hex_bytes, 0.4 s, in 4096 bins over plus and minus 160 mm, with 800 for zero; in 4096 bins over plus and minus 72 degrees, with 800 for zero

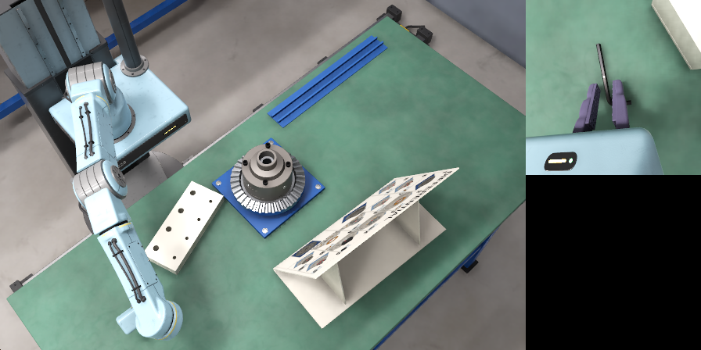R -348 1430 462, -39 79 47, 78 1 63, 20. Base. Camera 1453, -3 87 49, 100 4 0

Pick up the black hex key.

7DE7D2826800800800C41800800800
